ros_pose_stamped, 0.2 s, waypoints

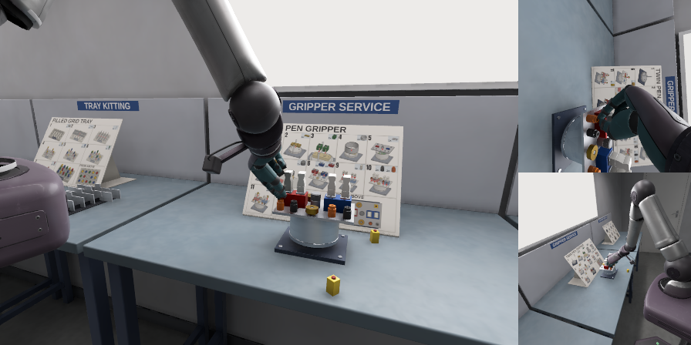R 517 -136 132, 49 -29 -83, 50 87 -1, 0, tips 11 42 122, 19 52 125, 7 44 71, -10 40 62, -21 39 57. Base. Camera 38 -441 311, 78 59 -23, 60 -80 1
pose: {position: {x: 0.5170, y: -0.1361, z: 0.1318}, orientation: {x: 0.244, y: 0.924, z: -0.079, w: 0.285}}
gripper: {position: 0.0000}
thumb: {thumb_x: 0.0113, thumb_y: 0.0421, thumb_z: 0.1225}
index: {index_x: 0.0187, index_y: 0.0520, index_z: 0.1249}
middle: {middle_x: 0.0066, middle_y: 0.0437, middle_z: 0.0712}
ring: {ring_x: -0.0098, ring_y: 0.0404, ring_z: 0.0623}
little: {little_x: -0.0213, little_y: 0.0390, little_z: 0.0567}
base: {forward: 0.0000, left: 0.0000, turn_left: 0.000}

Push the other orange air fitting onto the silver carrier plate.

pose: {position: {x: 0.5159, y: -0.1370, z: 0.1336}, orientation: {x: 0.245, y: 0.924, z: -0.080, w: 0.284}}
gripper: {position: 0.0103}
thumb: {thumb_x: 0.0150, thumb_y: 0.0292, thumb_z: 0.1247}
index: {index_x: 0.0157, index_y: 0.0650, index_z: 0.1259}
middle: {middle_x: 0.0059, middle_y: 0.0438, middle_z: 0.0748}
ring: {ring_x: -0.0098, ring_y: 0.0393, ring_z: 0.0653}
little: {little_x: -0.0213, little_y: 0.0390, little_z: 0.0587}
